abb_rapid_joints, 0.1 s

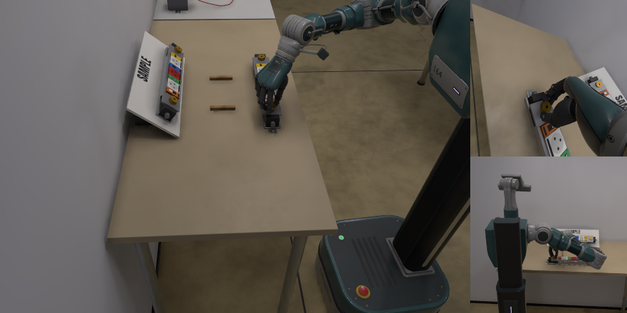R joints -5 63 -4 124 -114 60 172, 420 -240 60, 0 0 -100, 78 62 1, 20, tips 14 28 125, 24 62 126, 6 63 126, -10 41 66, -21 39 59. Torso joints 634. Base. Camera 672 644 744, -11 -70 -70, -99 14 2
MoveAbsJ [-5.3,62.5,-4.2,123.7,-113.7,60.2,172.0], vmax, fine, tool0;
g_MoveTo 19.8;
Set_thumb [13.7,27.9,125.2];
Set_index [24.3,62.4,125.7];
Set_middle [6.5,62.9,126.0];
Set_ring [-10.0,40.5,65.9];
Set_little [-21.0,39.4,59.4];
Set_torso [634.3];
Set_base [0.0,0.0,0.0];

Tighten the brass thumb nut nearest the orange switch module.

MoveAbsJ [-6.7,46.1,5.3,126.3,-124.9,74.5,172.9], vmax, fine, tool0;
g_MoveTo 3.6;
Set_thumb [17.2,44.5,119.2];
Set_index [22.2,52.1,122.8];
Set_middle [6.0,54.2,121.9];
Set_ring [-10.0,40.5,63.9];
Set_little [-21.0,39.4,57.4];
Set_base [-0.1,0.0,0.0];
